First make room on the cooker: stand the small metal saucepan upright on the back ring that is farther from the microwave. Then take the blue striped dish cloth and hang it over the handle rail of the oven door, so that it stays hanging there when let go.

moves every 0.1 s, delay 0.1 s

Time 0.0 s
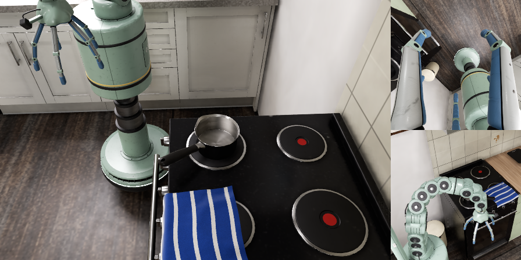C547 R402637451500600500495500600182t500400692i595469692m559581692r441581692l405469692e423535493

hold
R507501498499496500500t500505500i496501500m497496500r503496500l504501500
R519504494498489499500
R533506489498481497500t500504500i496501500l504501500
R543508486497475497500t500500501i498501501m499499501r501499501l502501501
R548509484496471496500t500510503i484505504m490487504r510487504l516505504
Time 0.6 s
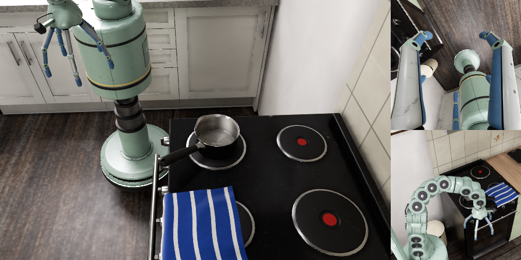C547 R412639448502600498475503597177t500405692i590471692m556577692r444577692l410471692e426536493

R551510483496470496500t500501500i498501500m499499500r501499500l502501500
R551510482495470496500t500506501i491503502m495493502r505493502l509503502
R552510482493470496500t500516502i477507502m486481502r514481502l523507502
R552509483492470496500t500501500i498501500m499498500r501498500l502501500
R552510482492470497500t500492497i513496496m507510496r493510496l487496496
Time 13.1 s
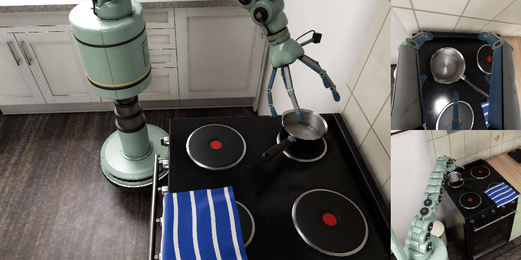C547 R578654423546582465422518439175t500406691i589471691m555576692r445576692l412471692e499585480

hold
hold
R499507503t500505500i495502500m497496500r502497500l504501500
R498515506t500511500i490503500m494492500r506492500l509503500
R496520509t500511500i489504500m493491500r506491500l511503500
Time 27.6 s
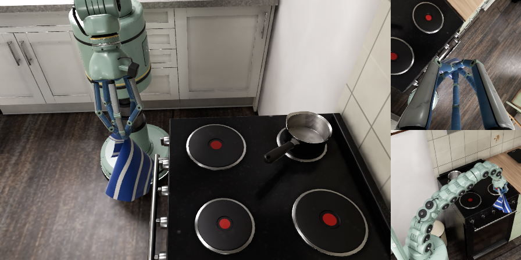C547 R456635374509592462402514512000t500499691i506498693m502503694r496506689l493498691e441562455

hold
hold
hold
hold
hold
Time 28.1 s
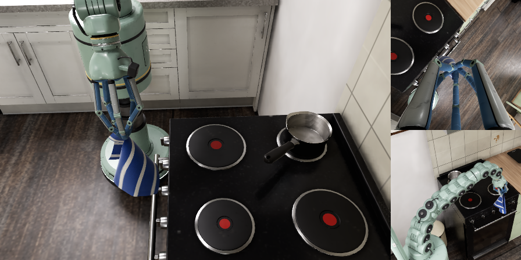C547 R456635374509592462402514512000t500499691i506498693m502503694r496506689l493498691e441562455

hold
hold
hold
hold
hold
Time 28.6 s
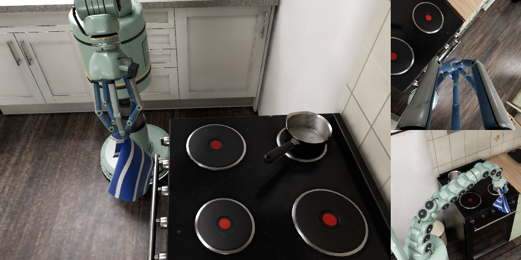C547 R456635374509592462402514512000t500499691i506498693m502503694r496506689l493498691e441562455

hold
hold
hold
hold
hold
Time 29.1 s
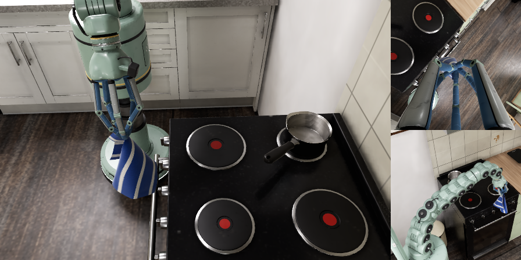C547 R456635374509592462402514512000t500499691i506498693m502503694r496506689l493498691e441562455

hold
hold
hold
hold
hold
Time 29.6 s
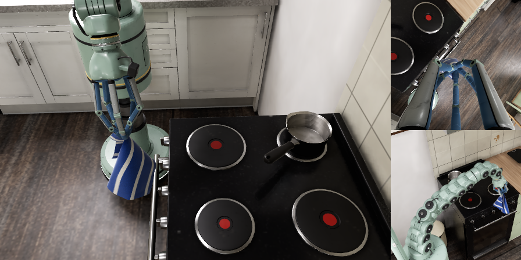C547 R456635374509592462402514512000t500499691i506498693m502503694r496506689l493498691e441562455

hold
hold
hold
hold
hold
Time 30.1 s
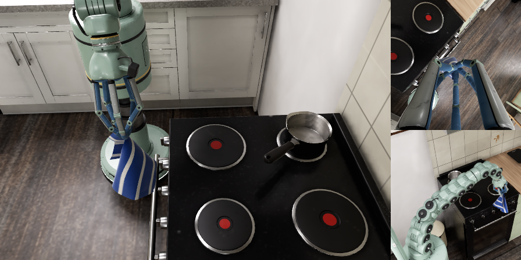C547 R456635374509592462402514512000t500499691i506498693m502503694r496506689l493498691e441562455

hold
hold
hold
hold
hold
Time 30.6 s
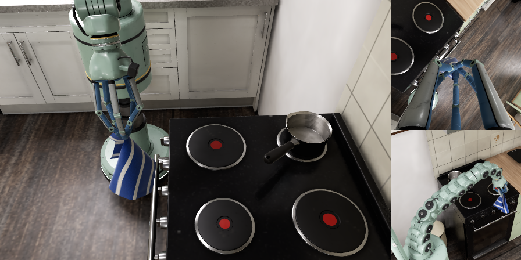C547 R456635374509592462402514512000t500499691i506498693m502503694r496506689l493498691e441562455

hold
hold
hold
hold
hold
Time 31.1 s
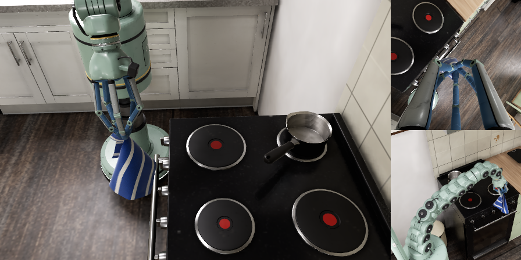C547 R456635374509592462402514512000t500499691i506498693m502503694r496506689l493498691e441562455

hold
hold
hold
hold
hold
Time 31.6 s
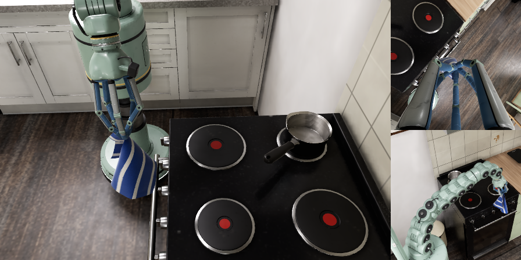C547 R456635374509592462402514512000t500499691i506498693m502503694r496506689l493498691e441562455

hold
hold
hold
hold
hold
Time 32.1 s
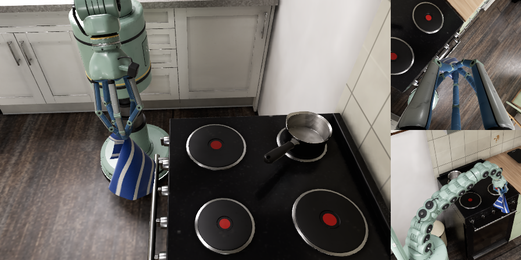C547 R456635374509592462402514512000t500499691i506498693m502503694r496506689l493498691e441562455

hold
hold
hold
hold
hold
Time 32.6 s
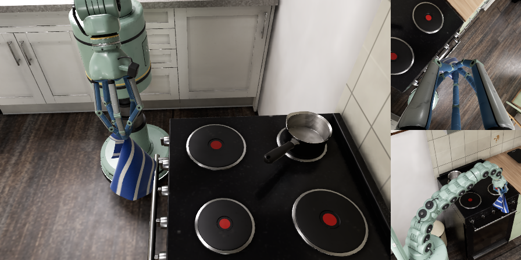C547 R456635374509592462402514512000t500499691i506498693m502503694r496506689l493498691e441562455

hold
hold
hold
hold
hold
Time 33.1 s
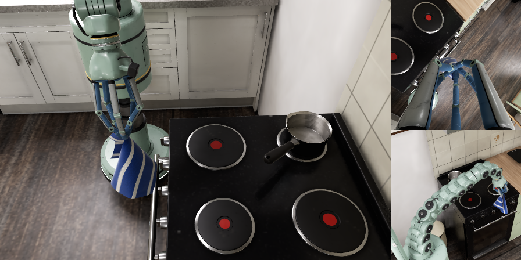C547 R456635374509592462402514512000t500499691i506498693m502503694r496506689l493498691e441562455

hold
R499502500
R498510500501500500500
R497519500
R496525499501500500500t500542473
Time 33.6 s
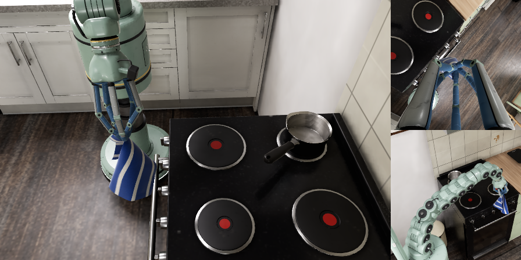C547 R456638374509592463402514512000t500499691i506498693m502503694r496506689l493498691e441562455

R496526500
R496526500501500500500
R497526500
R500526499501500500500
R504525500
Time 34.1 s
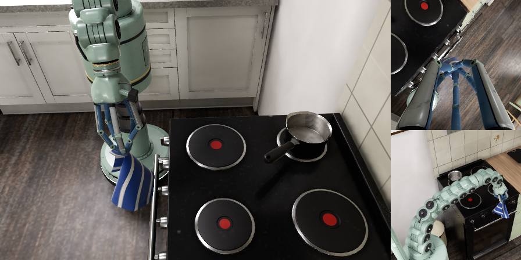C547 R454652373509593464402514512000t500499691i506498693m502503694r496506689l493498691e440568453

R510523501501500500500e505511496
R515521501
R517521501501500500500
R519520500
R518520500501500500500
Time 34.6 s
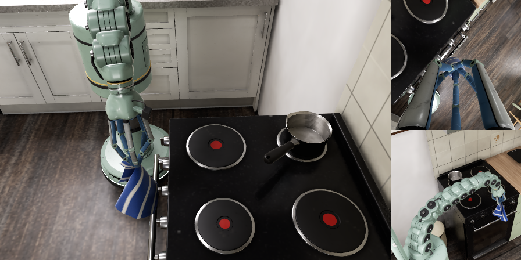C547 R461663374509594467402513512000t500499691i506498693m502503694r496506689l493498691e444576450

R519519501
R521516501500500499500
R522515501
R520516500501500500500
R518518500
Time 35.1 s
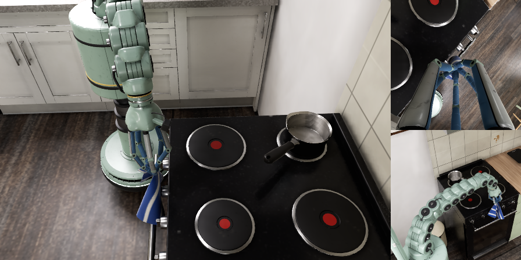C547 R471673374509594468402514512000t500499691i506498693m502503694r496506689l493498691e452585449

R510523500501500500500
R502525500
R495526500501500500500
R493526501
R492525500e494511495
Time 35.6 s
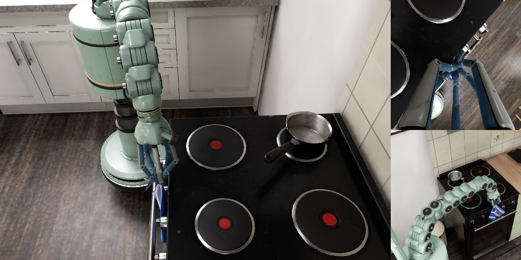C547 R474685375509595470402513513000t500499691i506498693m502503694r496506689l493498691e455596447

R492521500500500499500
R494512499r531458464
hold
R500500500500500500500
hold
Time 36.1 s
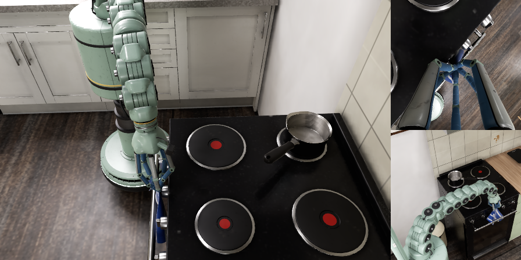C547 R471692374510595471402514513000t500499691i506498693m502503694r496506689l493498691e453600446

R500500500
hold
hold
hold
hold
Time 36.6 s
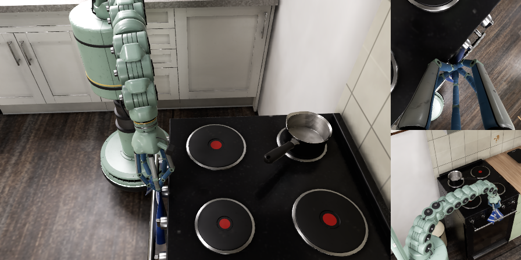C547 R471692374509595471402514513000t500499691i506498693m502503694r496506689l493498691e453600446

hold
hold
hold
hold
hold
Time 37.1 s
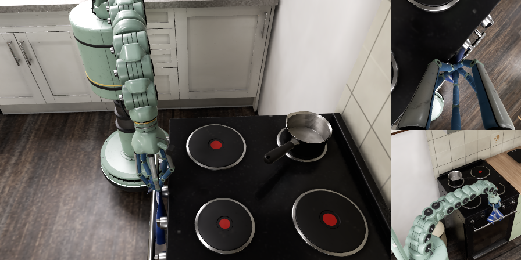C547 R471692374509595471402514513000t500499691i506498693m502503694r496506689l493498691e453600446

hold
R494506500
R487513499
R482517499500500501500
R482517499
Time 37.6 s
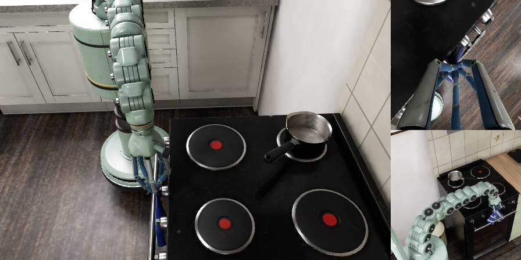C547 R467696374509595471402514513000t500499691i506498693m502503694r496506689l493498691e451601445

R484517500
R484518500499500501500
R485519500
R487520499
R487521498
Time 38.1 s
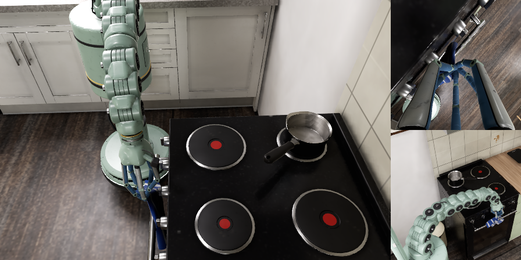C547 R459706374508595470401512512000t500499691i506498693m502503694r496506689l493498691e447607444

R486521499499501501500
R485520500
R486519500
R485519499
R485519499499500501500
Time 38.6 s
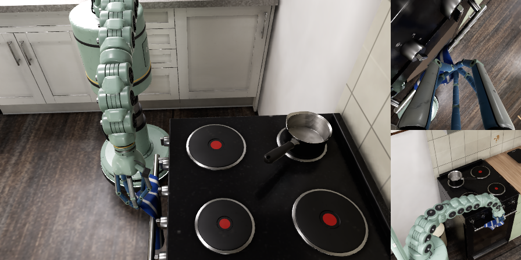C547 R452716373507595470402511513000t500499691i506498693m502503694r496506689l493498691e443615443

R485520499
R486521500
R487521500
R490521500499500501500e493515499
R493522501e494516498
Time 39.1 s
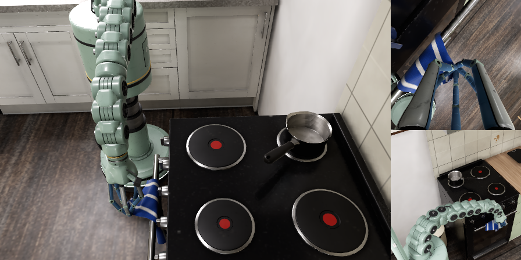C547 R444727373506595469401510513000t500499691i506498693m502503694r496506689l493498691e438624442

R498521501e494513498
R499512500
R500502499
hold
hold
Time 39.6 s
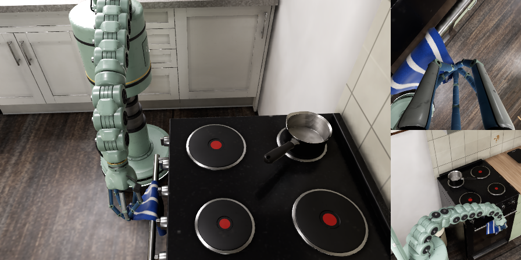C547 R443734373505595468401510513000t500499691i506498693m502503694r496506689l493498691e436630441

hold
hold
hold
hold
hold
